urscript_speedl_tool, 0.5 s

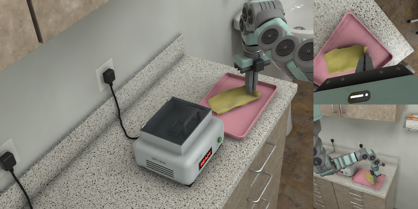R 243 903 1201, 0 100 0, 92 0 40, 3. Base. Camera 928, -5 62 79, 100 9 0

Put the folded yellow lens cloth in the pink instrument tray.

speedl(in_tool([0.003, -0.001, 0.000, 0.00, 0.00, 0.00]), a=5)
rq_move(241)
set_base([0.000, 0.000, 0.000])
